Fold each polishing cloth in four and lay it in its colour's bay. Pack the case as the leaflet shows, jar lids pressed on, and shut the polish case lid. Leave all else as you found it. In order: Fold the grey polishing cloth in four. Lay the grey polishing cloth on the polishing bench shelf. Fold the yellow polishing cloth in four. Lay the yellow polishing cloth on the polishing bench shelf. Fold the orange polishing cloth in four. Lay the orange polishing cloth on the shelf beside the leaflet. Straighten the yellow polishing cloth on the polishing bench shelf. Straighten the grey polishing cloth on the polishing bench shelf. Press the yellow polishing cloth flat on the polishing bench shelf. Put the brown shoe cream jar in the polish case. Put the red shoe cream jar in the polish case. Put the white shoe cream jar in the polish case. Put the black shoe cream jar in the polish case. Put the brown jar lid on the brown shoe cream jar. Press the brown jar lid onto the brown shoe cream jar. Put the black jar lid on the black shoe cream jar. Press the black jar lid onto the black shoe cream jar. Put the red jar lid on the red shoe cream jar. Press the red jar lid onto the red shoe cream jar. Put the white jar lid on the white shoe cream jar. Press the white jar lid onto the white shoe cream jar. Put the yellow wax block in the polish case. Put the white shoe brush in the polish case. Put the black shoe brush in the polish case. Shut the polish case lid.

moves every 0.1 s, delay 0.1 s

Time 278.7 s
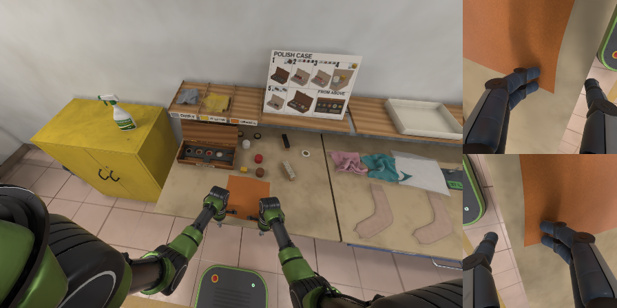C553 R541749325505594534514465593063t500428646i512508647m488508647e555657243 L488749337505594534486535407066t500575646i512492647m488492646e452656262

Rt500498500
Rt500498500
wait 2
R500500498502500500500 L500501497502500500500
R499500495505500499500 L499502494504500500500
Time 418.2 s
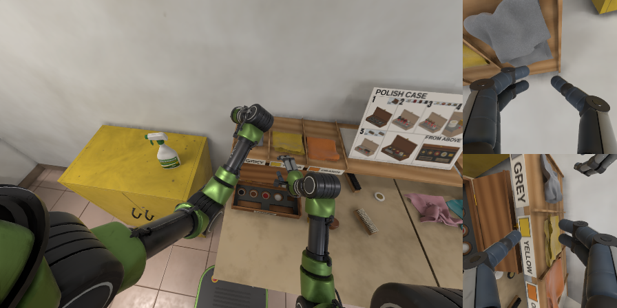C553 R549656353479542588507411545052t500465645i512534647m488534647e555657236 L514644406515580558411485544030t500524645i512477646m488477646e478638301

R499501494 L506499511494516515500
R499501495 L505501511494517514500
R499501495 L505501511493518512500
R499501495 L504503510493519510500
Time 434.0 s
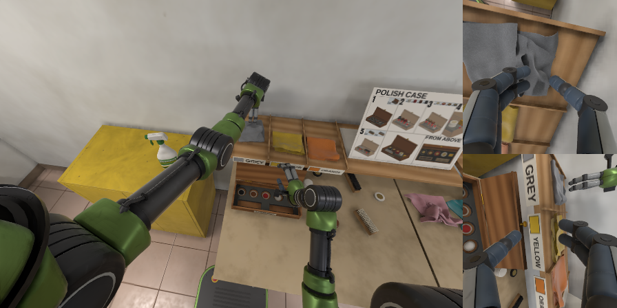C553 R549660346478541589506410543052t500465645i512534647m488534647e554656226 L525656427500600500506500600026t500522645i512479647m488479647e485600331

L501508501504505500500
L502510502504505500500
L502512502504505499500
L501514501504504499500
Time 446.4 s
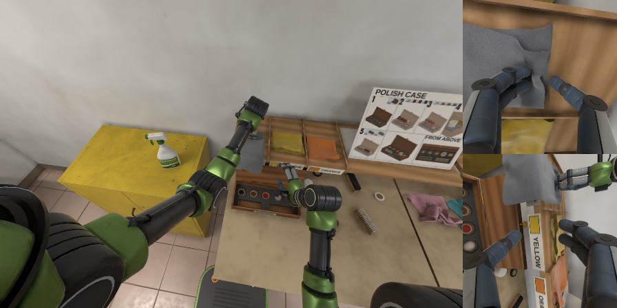C553 R549659347478540589506410543052t500465645i512534647m488534647e554656226 L525665409500600507515493599027t500522645i512478647m488478647e480627314

L501503509
L501503510
L501503510
L500503510
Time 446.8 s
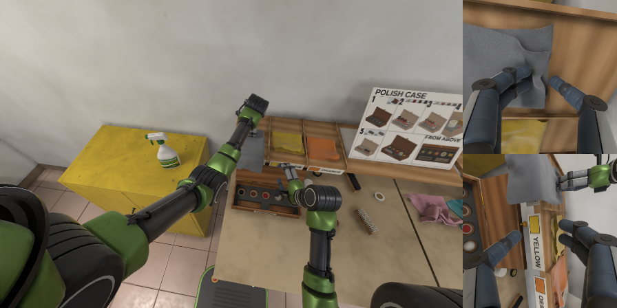C553 R549659347478540589506410543052t500465645i512534647m488534647e554656227 L526665413500600507515493599026t500522645i512479647m488479647e481624317

L500502510
L500502511
L501502511i500500499
L501502511
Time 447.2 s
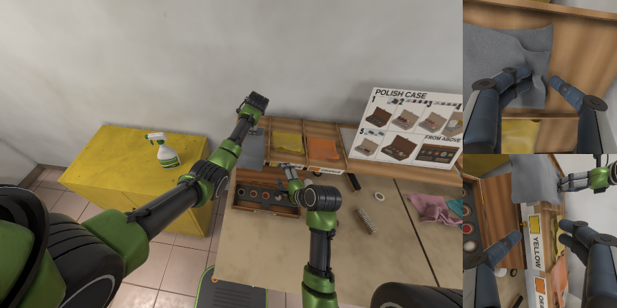C553 R549660347478540589506410543052t500465645i512534647m488534647e554656227 L526665416500600507515493599026t500522645i512479647m488479647e482621320

L501501511
L501501511
L501501511i500500501
L500501511
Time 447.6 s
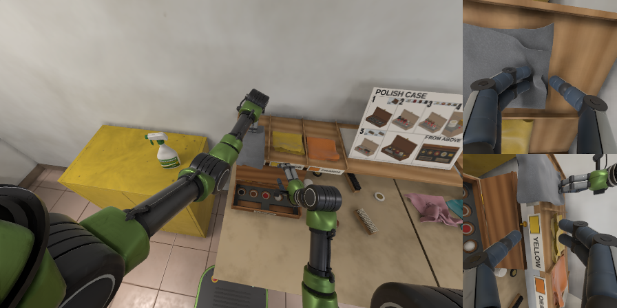C553 R549659347478540589506410543052t500465645i512534647m488534647e554656226 L527665420500600507515493599026t500522645i512479646m488479646e483617323

L500502509
L499502507
L499502505
hold
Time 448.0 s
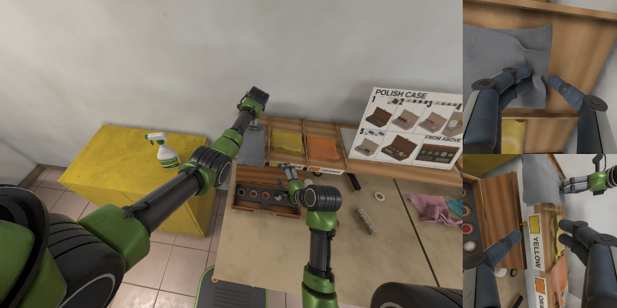C553 R549659347478540589506410543052t500465645i512534647m488534647e554656226 L527665424501600507515493599026t500522645i512479647m488479647e484612326

hold
hold
hold
hold
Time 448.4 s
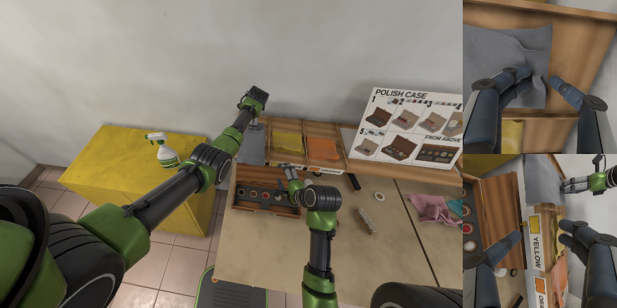C553 R549660347478540589506410543052t500465645i512534647m488534647e554656226 L527665425501600507515493599026t500522645i512479647m488479647e484611326

L499502498i500499500
hold
R498501500501500500500
R495503502
R490507505501499501500
R486510509502497501500
R482512512503496501500
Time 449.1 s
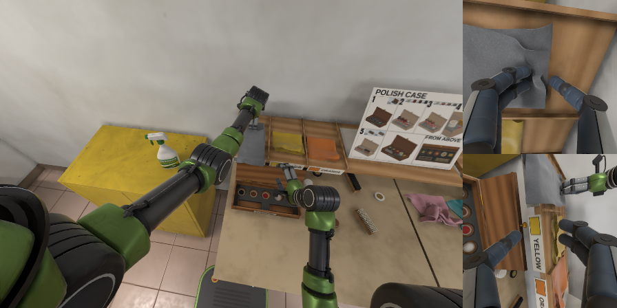C553 R548661347478540589507410542052t500465645i512534647m488534647e554656226 L527665425501600507515493599026t500522645i512479646m488479647e484611326

R480514514503496501500
R479514515503496501500
R479514516502496501500
R480514516502496501500
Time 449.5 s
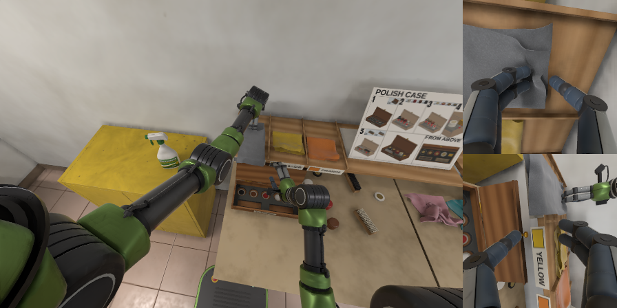C553 R542665352474537589506408539052t500465645i512534647m488534647e555656228 L527665425501600507515493599026t500522645i512479646m488479647e484611326

R481512518502497501500 Lm500499500
R483511520502497501500
R485509522
R487508522
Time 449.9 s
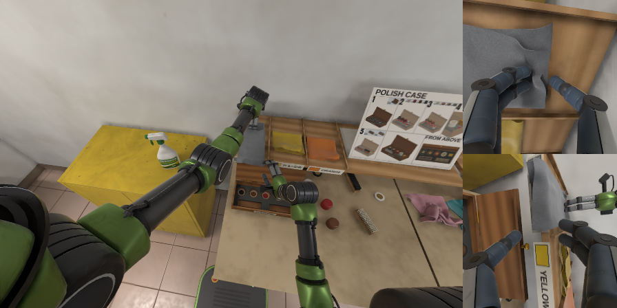C553 R536669358470534589506408538052t500465645i512534647m488534647e555657232 L527665425501600507515493599026t500522645i512479646m488479646e484611326

R490506519
R493504514 Li500500501
R496502508 Lm500500501
hold
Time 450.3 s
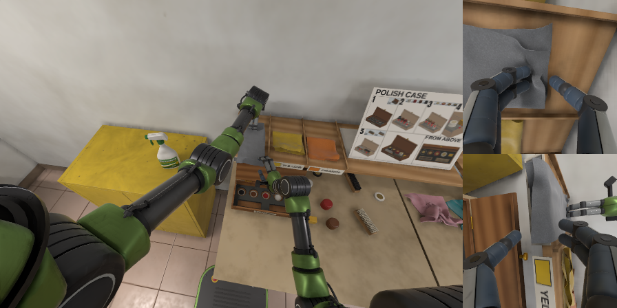C553 R533671364469534589506407537052t500465645i512534647m488534647e555657237 L527665424501600507515493599026t500522645i512479646m488479646e484611326

hold
hold
R500500501
R500500504
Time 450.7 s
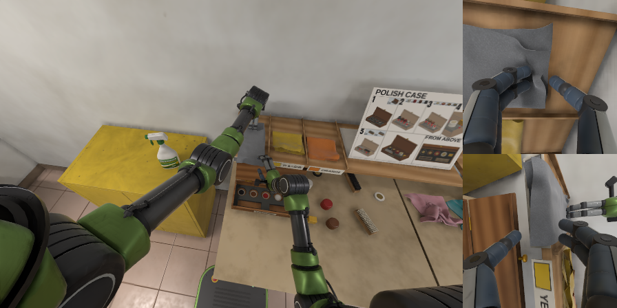C553 R532672365469534589506407537052t500465645i512534647m488534647e555657239 L527665424501600507515493599026t500522645i512479647m488479647e484611326

R500500507
R500500509 Li500499500
R501499510 Lm500499500
R501499510
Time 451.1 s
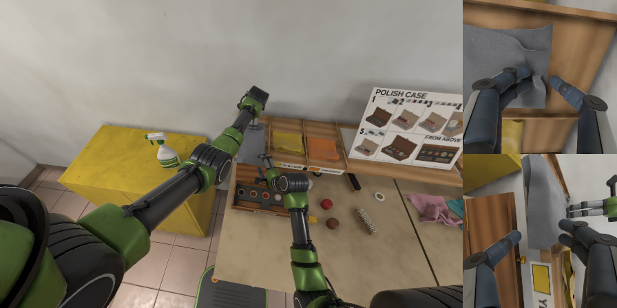C553 R532672367469534589506407537052t500465645i512534647m488534647e555657241 L527665425501600507515493599026t500522645i512479647m488479647e484611326

R501499509
R501499506
R500497504
R499496501 Li500499501
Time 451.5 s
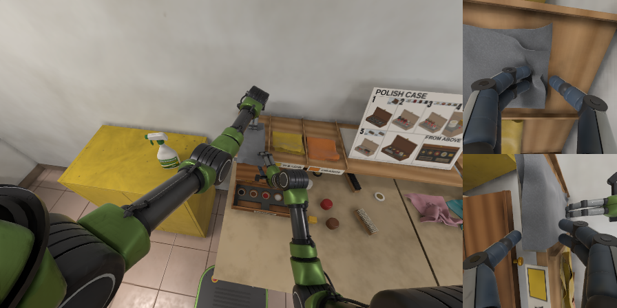C553 R533672371469534589506407537052t500465645i512534647m488534647e555657243 L527665424501600507515493599026t500522645i512479646m488479646e484611326

R499494500
R499492499 Lm500499501
R499490499
R499490499
